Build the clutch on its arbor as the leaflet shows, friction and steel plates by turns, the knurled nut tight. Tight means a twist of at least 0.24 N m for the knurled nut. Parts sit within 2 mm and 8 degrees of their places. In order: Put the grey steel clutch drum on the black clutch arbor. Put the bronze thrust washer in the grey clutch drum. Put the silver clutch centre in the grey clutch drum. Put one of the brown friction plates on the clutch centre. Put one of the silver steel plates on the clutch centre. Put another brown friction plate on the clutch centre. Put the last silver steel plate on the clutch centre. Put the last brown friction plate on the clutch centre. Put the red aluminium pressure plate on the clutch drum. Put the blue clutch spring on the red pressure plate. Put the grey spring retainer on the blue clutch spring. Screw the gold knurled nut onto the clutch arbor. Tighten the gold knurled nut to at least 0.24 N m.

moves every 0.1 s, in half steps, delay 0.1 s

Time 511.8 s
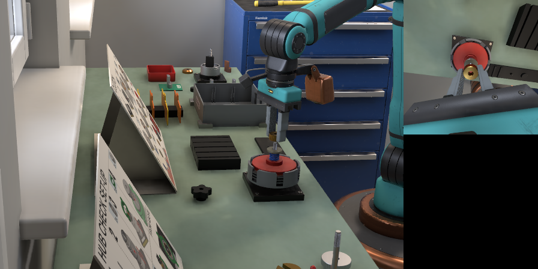C520 R546635622500600500451500587030

R501512502
R501512502
R501512502
R501512502
R503512501
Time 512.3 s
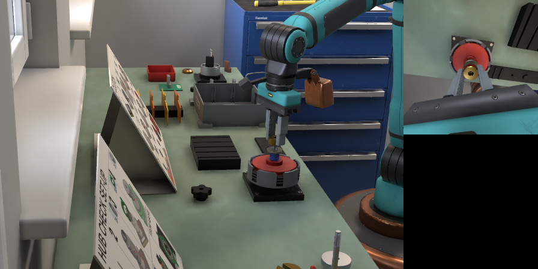C520 R546638622499600500451500587030

R503510501
hold
hold
hold
R501500502500544500500
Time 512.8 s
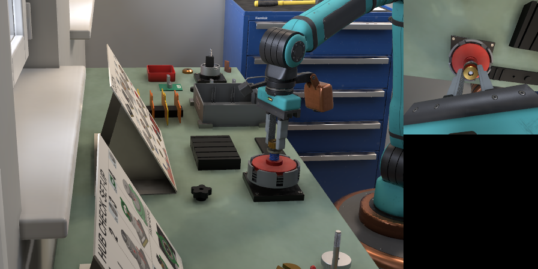C520 R546640622499600500451500587030

R501500502500588500500
R501500502500626500500
R501500502500638500500
R501500502500640500500
R501500502500642500500
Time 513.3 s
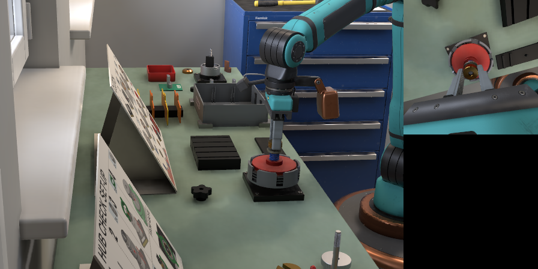C520 R546640622500600500516500599030

R501500502500642500500
R501498502501642502500
R501498502501642502500
R501498502501642502500
R501498502498642501500
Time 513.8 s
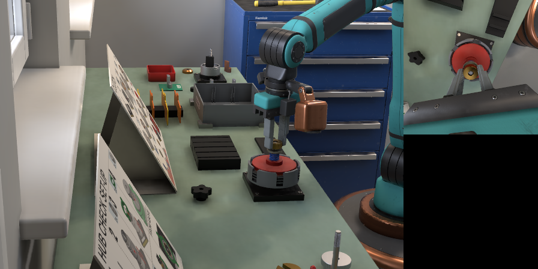C520 R546640622500600501592499540030

R501498502498642501500
R501498502499642503500
R501498502499642503500
R501498502499640503500
R501498502501640502500
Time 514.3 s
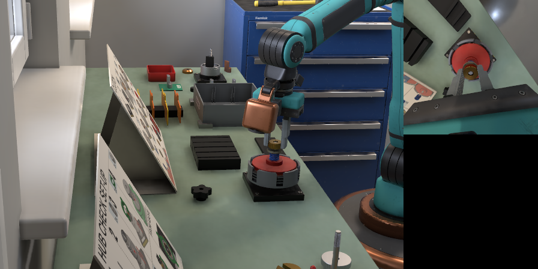C520 R546640622501600501582500443030

R501498502501640502500
R501498502501640502500
R501498502501640502500
R501498502501640502500
R501498502501642502500
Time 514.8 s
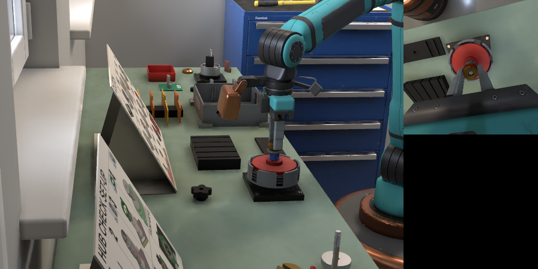C520 R546640622501600500496500400030

R501498502501642502500
R501498502503642501500
R501498502502640499500
R501498502502640499500
R501498502500640500500
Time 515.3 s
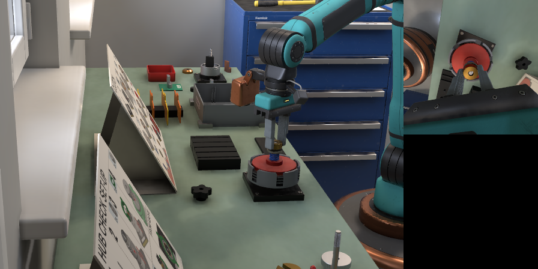C520 R546640622500600499413500450030

R501498502500640500500
R501498502500640500500
R501496502500620500500
R501496502500578500500
R501496502500538500500
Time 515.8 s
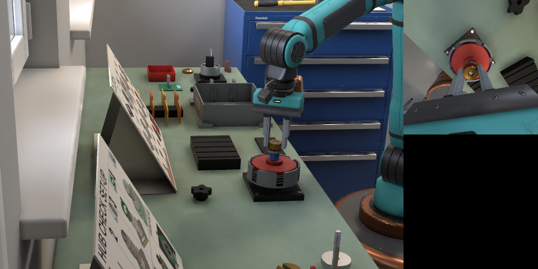C520 R546640622499600499409500541030

hold
hold
hold
R501498502500500500511
hold
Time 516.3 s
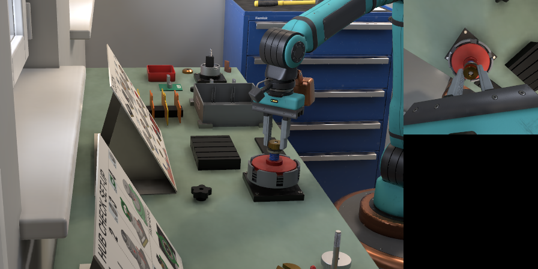C520 R546640622500600499414500550030

hold
hold
R503496501500494500500
R503496501500460500500
R503496501500416500500
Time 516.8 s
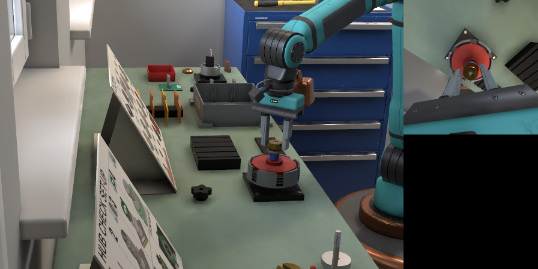C520 R546640622500600499411500546041

R502496503500380500500
R502498503500364500500
R502498503500360500500
R504498502500360500500
R504496502500360500500
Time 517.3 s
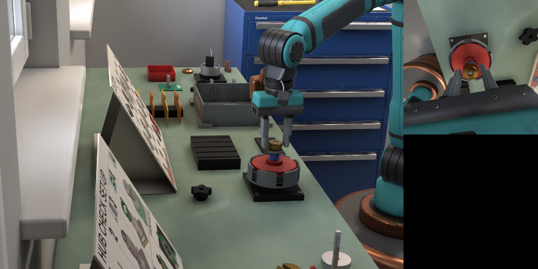C520 R546640622501600500410501457041

R504496502500360500500
R501496502500360500500
R501498502498360501500
R501498502498360501500
R502496503498360501500
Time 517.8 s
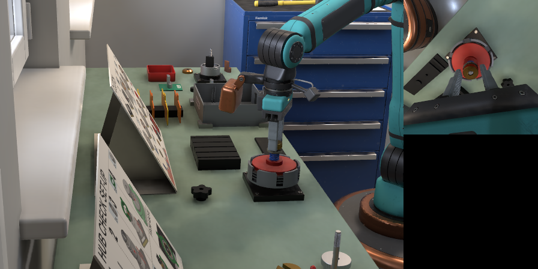C520 R546640622501600500487500401041

R502496503500358500500
R501496502500358500500
R501498502500360500500
R501498502499360498500
R501498502499360498500
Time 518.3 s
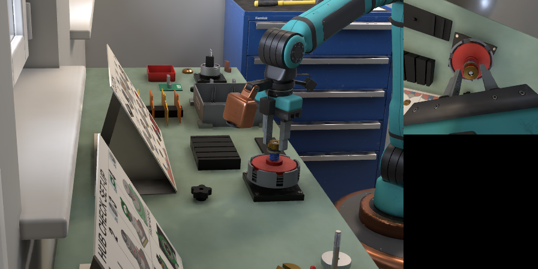C520 R546640622500600501577501436041

R501496502499360498500
R501496502500360500500
R501496502500360500500
R501496502500360500500
R501498502499358498500
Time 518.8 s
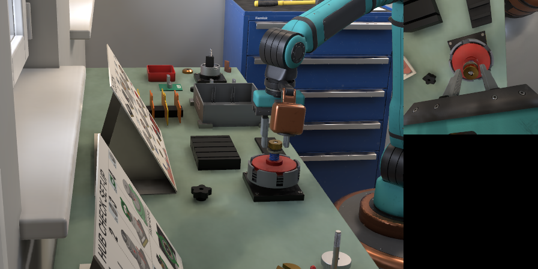C520 R546640622499600501595500531041

R501498502499358498500
R501498502500360500500
R501496502500360500500
R503496501500360500500
R503496501500360500500
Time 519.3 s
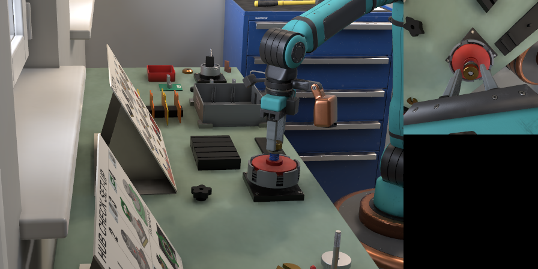C520 R546640622499600500524500597041

R503498501500360500500
R503498501500376500500
R501498502500416500500
R501496502500458500460
hold
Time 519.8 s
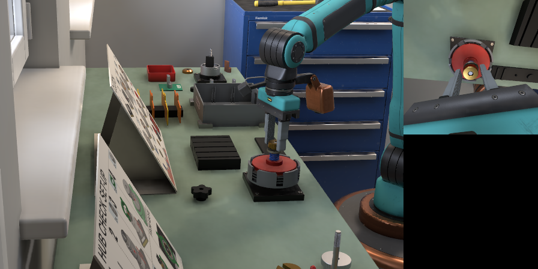C520 R546640622500600499451501587037

R503496501
hold
R501496502501518502500
R501496502501560502500
R501496502500600500500
R501496502500628500500
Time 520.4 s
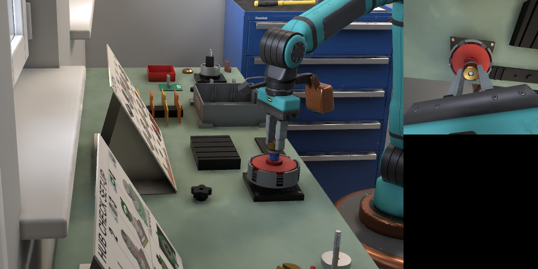C520 R546640622499600499466500594030

R501496502500636500500
R501496502500640500500
R501496502500640500500
R501496502500642500500
R501496502500640500500
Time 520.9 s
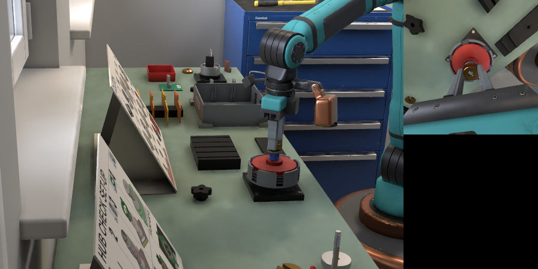C520 R546640622499600500558500581030

R501496502500640500500
R501496502500640500500
R503496501500642500500
R503496501500642500500
R503496501500640500500
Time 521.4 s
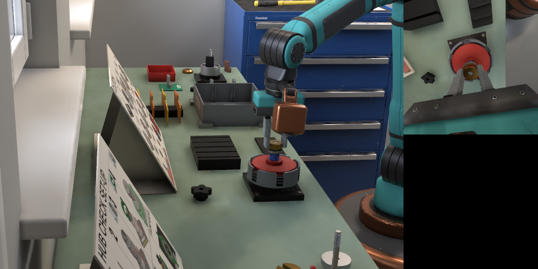C520 R546641622500600501600500494030

R501496502500640500500
R501496502500640500500
R500496500501642502500
R500496500501642502500
R500496500501640502500
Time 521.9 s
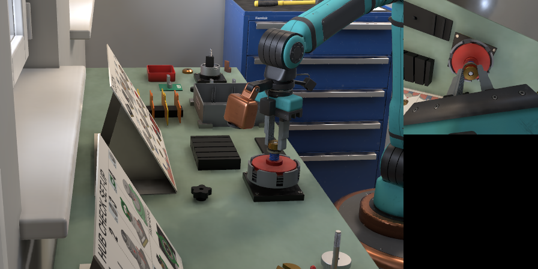C520 R546641622501600501548500412030

R500496500501640502500
R500496500501640502500
R500496500501642502500
R501496502501642502500
R501496502501640502500
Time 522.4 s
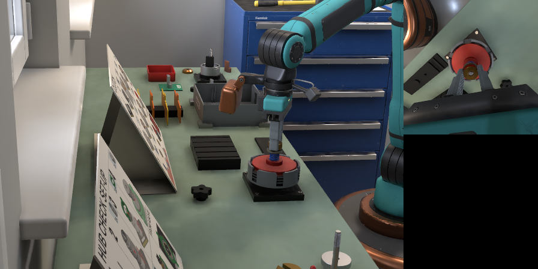C520 R546641622501600499452500412030

R499496503501640502500
R499496503500640500500
R499496503500640500500
R501496502500640500500
R501496502500640500500
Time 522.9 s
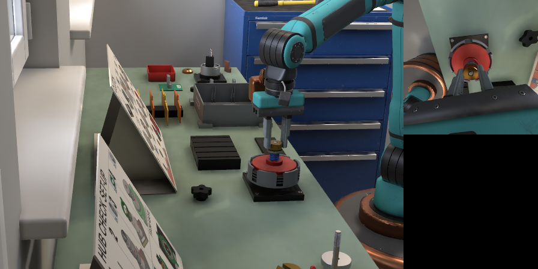C520 R546641622500600499400500494030

R501496502500610500500
R501496502500566500500
hold
hold
hold
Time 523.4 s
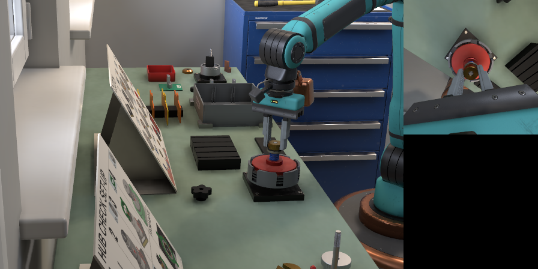C520 R546641622500600499413500550030

hold
R501496502500500500511
hold
hold
hold
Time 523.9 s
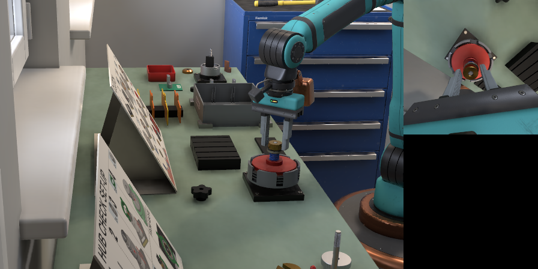C520 R546641622500600499413500550041

R504498502500486500500
R504498502500446500500
R504498502500404500500
R501496502500374500500
R501496502500364500500
R501496502500360500500
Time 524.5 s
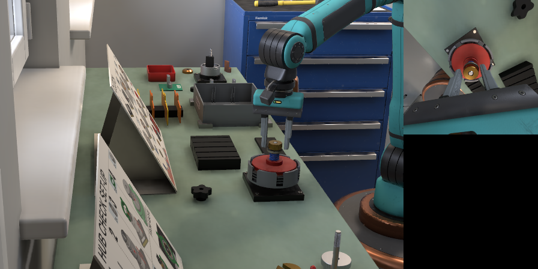C520 R546641622501600499400501500041

R504498502500360500500
R504498502500360500500
R504498502498360501500
R502496503498358501500
R502496503498358501500
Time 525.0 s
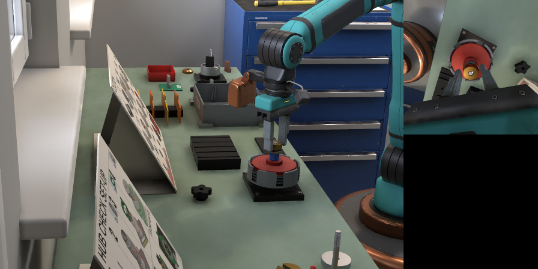C520 R546641622501600500446501416041

R502496503498360501500
R501498502500360500500
R501498502500360500500
R501498502500360500500
R501496502498360501500
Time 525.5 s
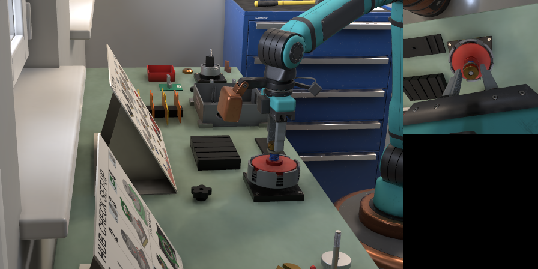C520 R546641622501600501543501409041

R501496502498360501500
R501496502500360500500
R501498502500360500500
R501498502499358498500
R501498502499358498500
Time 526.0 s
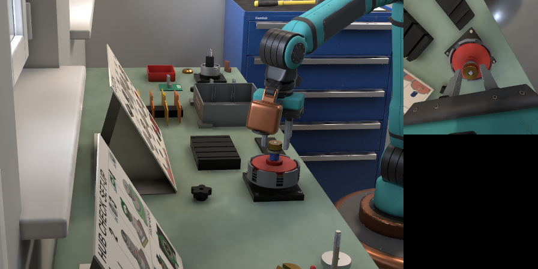C520 R546641622500600501599501487041

R501496502499360498500
R501496502500360500500
R501496502500360500500
R501496502500360500500
R501498502500360500500
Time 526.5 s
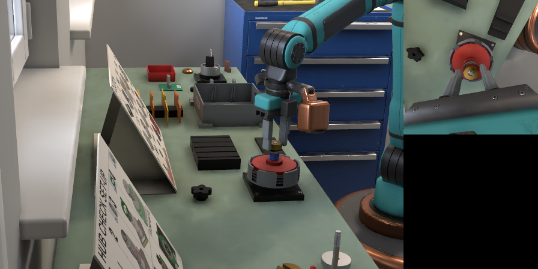C520 R546641622499600500564500577041

R501498502500360500500
R503498501500360500500
R503496501500360500500
R503496501500386500500
R503496501501430502460
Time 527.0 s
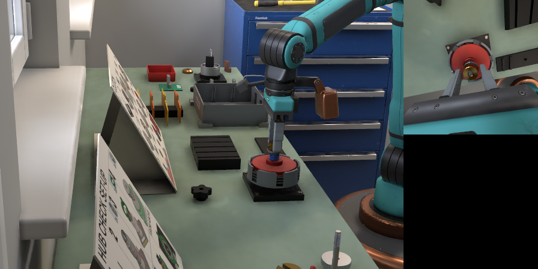C520 R546641622499600499469501595041

hold
hold
R501498502
hold
R501498502500528500500
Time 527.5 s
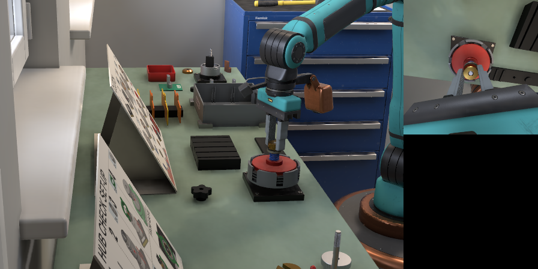C520 R546641622499600499450500587030

R501498502500572500500
R501498502500610500500
R501498502500632500500
R501498502500638500500
R501498502500640500500
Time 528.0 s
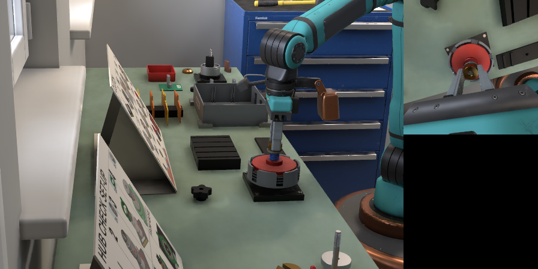C520 R546641622499600500518500598030

R501498502500640500500
R501498502500640500500
R501498502500640500500
R501498502500642500500
R501498502500642500500
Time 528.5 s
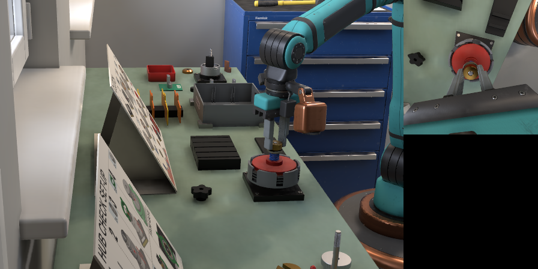C520 R546641622500600501593500538030

R501498502500642500500
R501498502500640500500
R501498502498640501500
R501498502498640501500
R501498502499640503500
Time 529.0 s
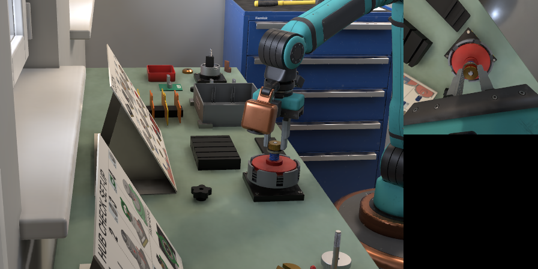C520 R546641622501600501581500442030

R501498502501640502500
R501498502501642502500
R501498502501642502500
R501498502501642502500
R501498502501640502500
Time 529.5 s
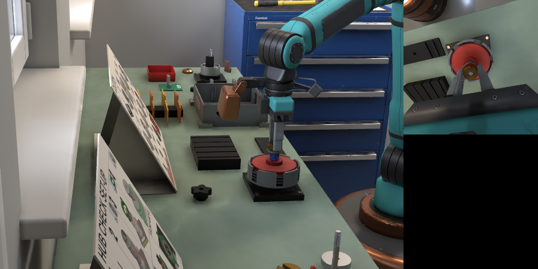C520 R546641622501600500494500400030

R501498502501640502500
R501498502501640502500
R501498502501640502500
R501498502500640500500
R501498502500640500500
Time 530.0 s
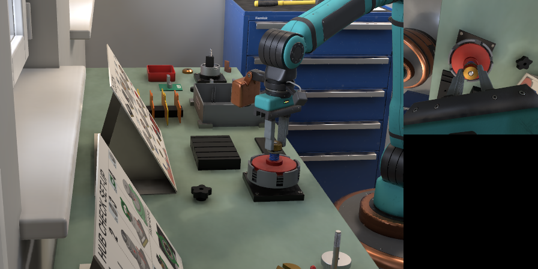C520 R546641622500600499413500451030

R501498502500642500500
R501498502500642500500
R501498502500634500500
R501498502500596500500
R501498502500552500500
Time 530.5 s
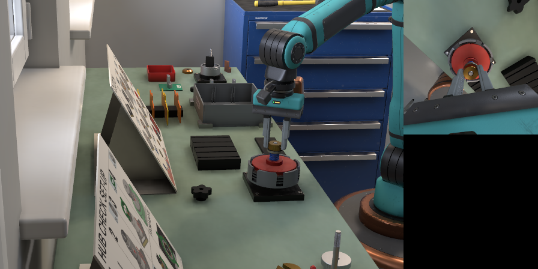C520 R546641622500600499410500543030

hold
hold
hold
hold
R501498502500500500511
hold
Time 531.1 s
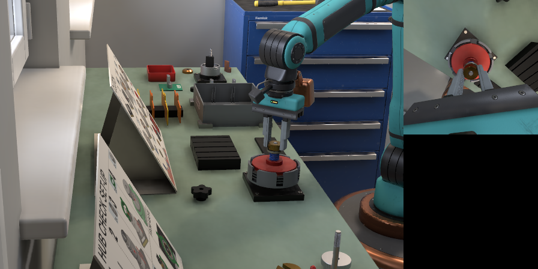C520 R546641622500600499413500550036

hold
hold
R503496501500476500500
R503496501500434500500
R503496501500394500500
R502496503500370500500
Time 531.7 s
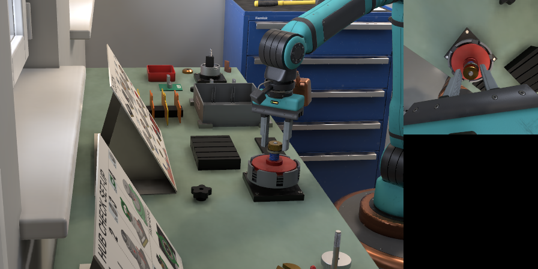C520 R546641622500600499405500532041

R502496503500362500500
R502498503500358500500
R504498502500358500500
R504498502500358500500
R504496502498360501500
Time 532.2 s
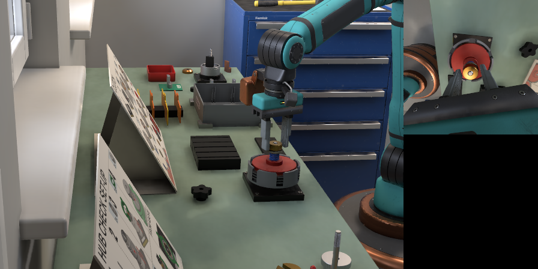C520 R546641622501600500421501438041

R501496502498360501500
R501496502498360501500
R501498502500360500500
R502498503500360500500
R502498503500360500500
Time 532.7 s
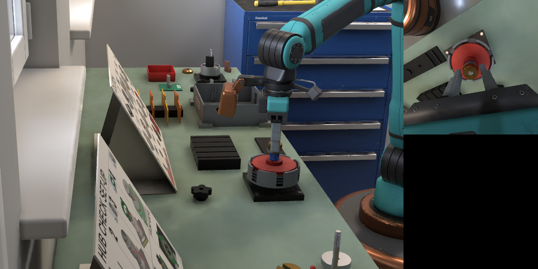C520 R546641622501600501510501400041

R502496503498360501500
R501496502498360501500
R501496502500360500500
R501496502500358500500
R501498502500358500500
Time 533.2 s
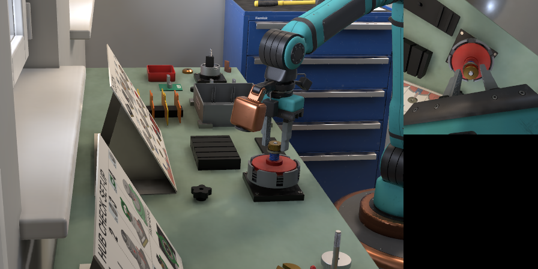C520 R546641622500600501589501455041

R501498502499360498500
R501498502499360498500
R501496502502360499500
R501496502500360500500
R501496502500360500500
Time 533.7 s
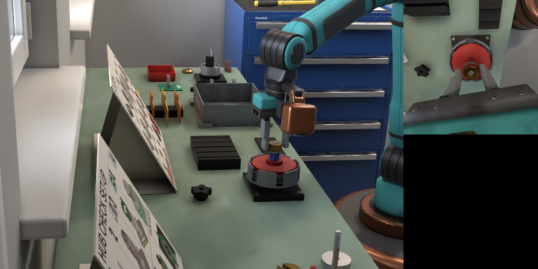C520 R546641622499600501586500551041

R500496500500360500500
R500498500500360500500
R502498499500358500500
R503498501502358499500
R503496501502364499500
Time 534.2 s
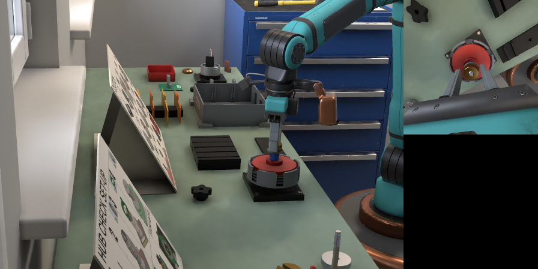C520 R546641622499600500502500600041

R503496501500400500500
R501496502500444500460
hold
hold
hold
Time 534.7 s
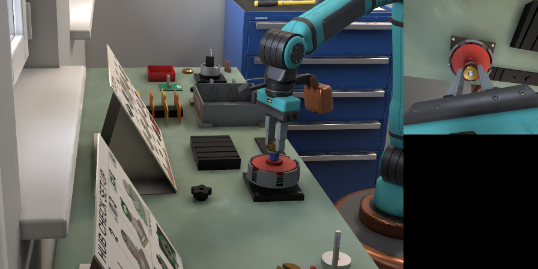C520 R546641622500600499450500587030

R502498503500506500500
R502498503500540500500
R502498503500584500500
R502498503500620500500
R502498503500636500500
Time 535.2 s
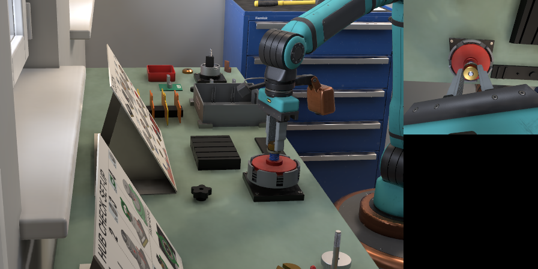C520 R546641622500600500475500597030

R502498503500640500500
R503498501500642500500
R503498501500640500500
R503498501500640500500
R503498501500640500500
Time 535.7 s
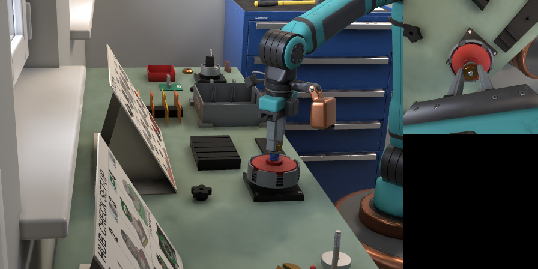C520 R546641622500600500568500574030

R503498501500642500500
R503498501500642500500
R503498501500640500500
R500498500500640500500
R500498500500640500500
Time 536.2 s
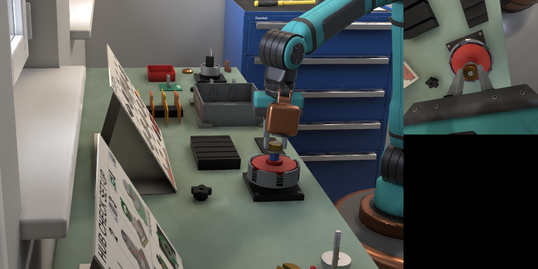C520 R546641622500600501598500482030

R500498500501642502500
R500498500499642503500
R500498500499640503500
R500498500501640502500
R500498500501640502500
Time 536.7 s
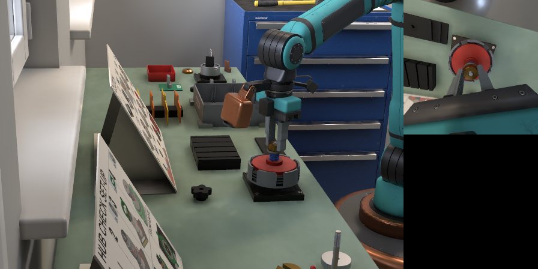C520 R546641622502600500537500407030

R500498500501640502500
R500498500501640502500
R498498501501640502500
R498498501501642502500
R499498503503642501500
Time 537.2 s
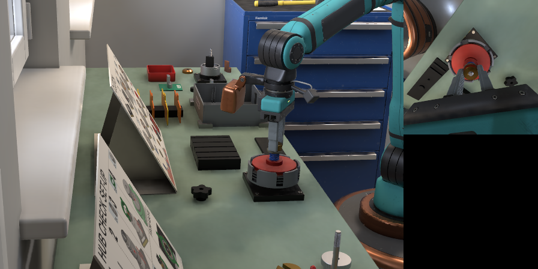C520 R546641622501600499442500419030

R499498503503642501500
R499498503502640499500
R499498503500640500500
R499498503500640500500
R499498503500624500500
